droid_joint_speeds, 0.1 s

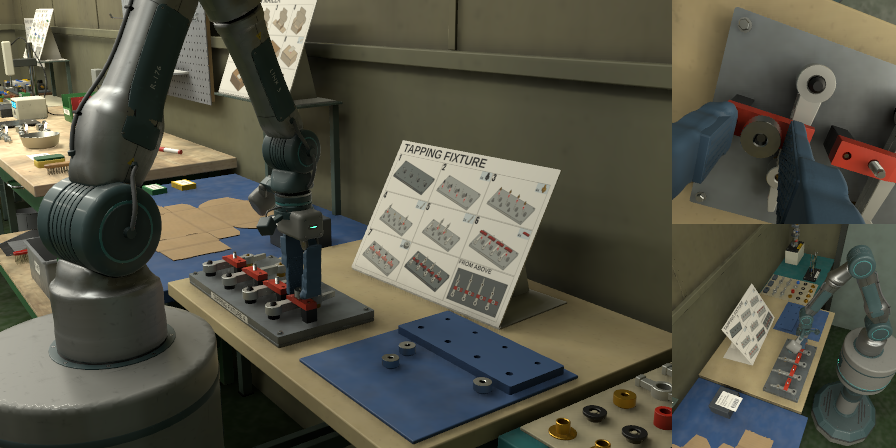R joints -11 21 133 0 25 16, 405 71 68, 0 0 -100, 7 100 -1, 35. Torso joints 225. Base. Camera -344 -984 560, 60 75 -28, 78 -63 -3

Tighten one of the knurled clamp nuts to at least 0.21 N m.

[0.01, -0.05, 0.13, 0.01, -0.08, -2.14, 0.61, 0.000, 0.000, 0.000, 0.00]
